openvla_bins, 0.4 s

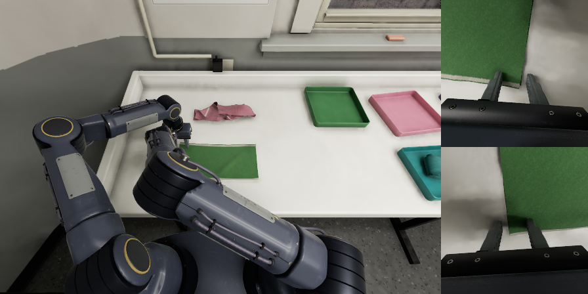R -177 98 820, 4 56 83, 100 2 -6, 42. L -167 -9 892, 5 56 83, -100 -2 7, 41. Base. Head 0 56. Camera 749, 0 -56 -83

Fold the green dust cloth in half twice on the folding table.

130 128 128 128 128 128 76 130 128 128 128 129 129 76 128 128 128 128 128
